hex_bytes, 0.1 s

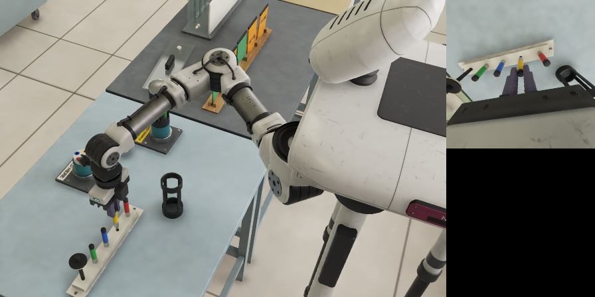R -235 1093 816, 0 100 0, 40 0 92, 13. Base. Camera 1205, 3 72 69, 100 -5 0

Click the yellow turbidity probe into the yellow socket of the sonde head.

834826760800800800FEE800800800
